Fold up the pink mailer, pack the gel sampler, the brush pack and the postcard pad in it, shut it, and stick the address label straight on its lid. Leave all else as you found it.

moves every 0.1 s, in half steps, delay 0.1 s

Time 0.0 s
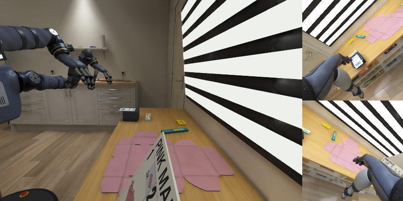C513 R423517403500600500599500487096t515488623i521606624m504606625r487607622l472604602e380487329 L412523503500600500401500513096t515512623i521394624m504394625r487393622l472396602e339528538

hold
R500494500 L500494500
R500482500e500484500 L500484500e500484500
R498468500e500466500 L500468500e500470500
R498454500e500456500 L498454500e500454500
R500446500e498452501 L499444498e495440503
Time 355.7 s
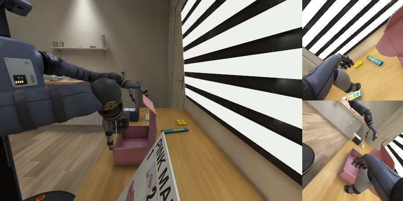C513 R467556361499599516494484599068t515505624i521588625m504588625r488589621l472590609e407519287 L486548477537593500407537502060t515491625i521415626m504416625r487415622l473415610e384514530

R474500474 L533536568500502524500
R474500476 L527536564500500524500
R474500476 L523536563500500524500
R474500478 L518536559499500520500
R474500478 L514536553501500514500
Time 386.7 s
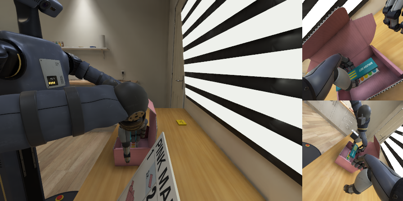C513 R484557347499599516494484599068t515505624i521588625m504588625r488589621l472591609e423515274 L482568401500600500400500498033t515480624i521431626m504431625r487428621l473436609e454532481

L504528496500496500500
L504528498500496500500
L504528498
L504528500
L504528500
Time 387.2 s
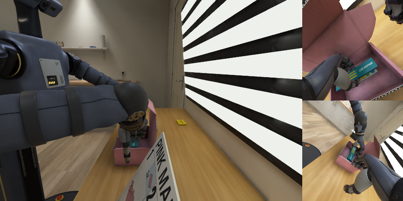C513 R484557347499599516494484599068t515505624i521588625m504588625r488589621l472591609e423515274 L483575400500600500400500494033t515480624i521431626m504431625r487428621l473436609e452535480

L502526500
L500526500
L500522500
L500518500
L500510500
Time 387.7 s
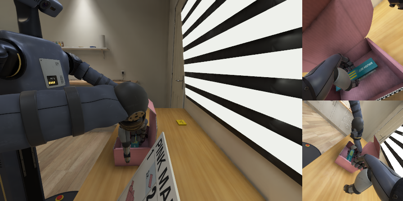C513 R484557347499599516494484599068t515505624i521588625m504588625r488589621l472591609e423515274 L483582400500600500400500495033t515480624i521431626m504431625r487428621l473436609e450538480

L500504500
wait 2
Lt500498500i500501500
Lt500499500i500500501m500500501
Lt500502500i500498500m500498500r500498500l500498500
Lt500503500i500497500m500497500r500497500l500497500
Lt500504500i500496499m500496499r500495500l500495500
Lt500507500i500490500m500491500r500492500l500489500
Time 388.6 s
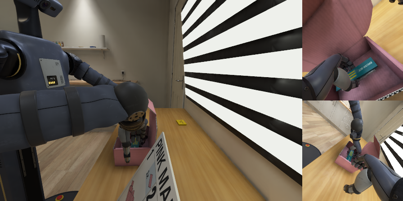C513 R484557347499599516494484599068t515505624i521588625m504588625r488589621l472591609e423515274 L483583400500600500400500494037t515482625i521429626m504429625r487426621l473433610e450539480

Lt500504500i500492500r500496500l500487500
Lt500502500r500498500l500488500
hold
hold
hold
hold
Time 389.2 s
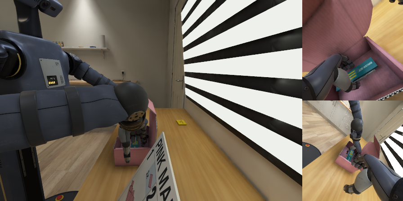C513 R484557347499599516494484599068t515505624i521588625m504588625r488589621l472591609e423515274 L484583400500600500400500494050t515486625i521421626m504421625r487420621l473418610e450539480

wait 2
L500488500
L498468500e512484499
L496452500
L494442502
L489436509502498500500l499500500
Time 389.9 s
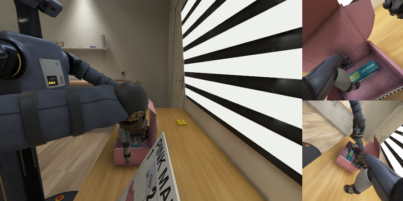C513 R484557347499599516494484599068t515505624i521588625m504588625r488589621l472591609e423515274 L483576400500600500400500494050t515486625i521421626m504421625r487420621l473418610e452536480

L483434519
L480446531500498500500e506476524
L483466545
L486482559
L485490573
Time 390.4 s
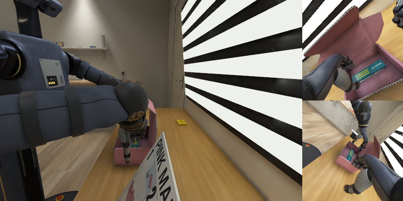C513 R484557347499599516494484599068t515505624i521588625m504588625r488589621l472591609e423516274 L479562409501600500400501493050t515486625i521421626m504421625r487420621l472418610e453531485

L486492585
L488494589e452476590
L494496587
L500498582
L503500576
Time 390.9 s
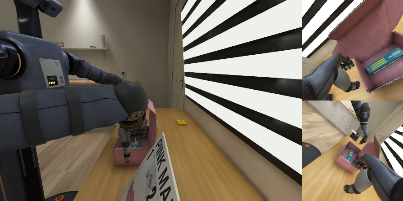C513 R484557347499599516494484599068t515505624i521588625m504588625r488589621l472591609e423515274 L477561431501600500400501493050t515486625i521421626m504421625r487420621l472418610e442526507

L507502572
L511500567
L515500563
L516500559
L516500553500502500500e462470533
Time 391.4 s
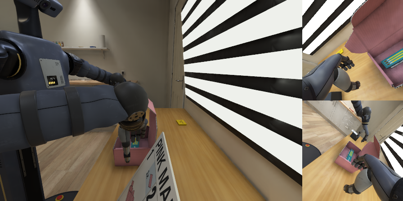C513 R484557347499599516494484599068t515505624i521588625m504588625r488589621l472591609e423515274 L480561451500600500400500493050t515486625i521421626m504421625r487420621l472418610e425518525

L513500537
hold
L502498504
L500500500
L500500500
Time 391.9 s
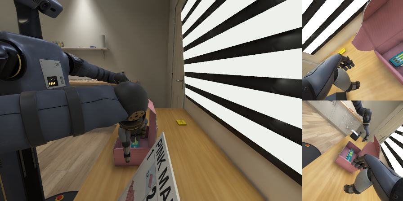C513 R484557347499599516494484599068t515505624i521588625m504588625r488589621l472591609e423516274 L482561456500600500400500494050t515486625i521421626m504421625r487420621l472418610e422515528

L507500510t500508500i500492500m500492500r500491500l500492499
L522502530t500510500i500490500m500490500r500489500l501492499
L537502547m500491500
L546502555
L554504556l500499500
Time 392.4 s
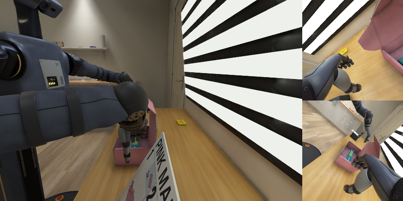C513 R484557347499599516494484599068t515505624i521588625m504588625r488589621l472591609e423516274 L487561463500600500400500494069t515495625i521411626m504411625r487410621l473410609e419513530

L558506556
L564508552l499499500
L572508547e519498491
L577512543
L583514538
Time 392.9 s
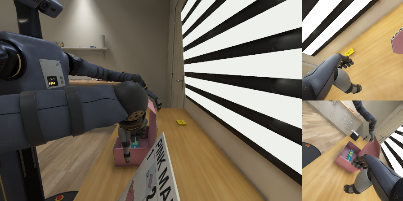C513 R484557347499599516494484599068t515505624i521588625m504588625r488589621l472591609e423516274 L505563477500600500400500494070t515496625i521411626m504411625r487410621l472409609e419512530

L585518532
L588518528
L586520524
L584520520
L577522517e553508456
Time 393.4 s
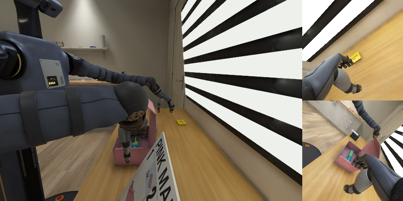C513 R484557347499599516494484599068t515505624i521588625m504588625r488589621l472591609e423516274 L528568485500600500400500494070t515496625i521411626m504410625r487410621l472409608e431515522

L573522513
L567522509
L559522506
L542516503
L520508501
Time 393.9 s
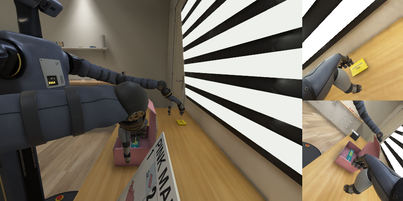C513 R484557347499599516494484599068t515505624i521588625m504588625r488589621l472591609e423515274 L547575488500600500400500494070t515496625i521411626m504410625r487410621l472409608e446518508

hold
hold
hold
L510506497
L522512498
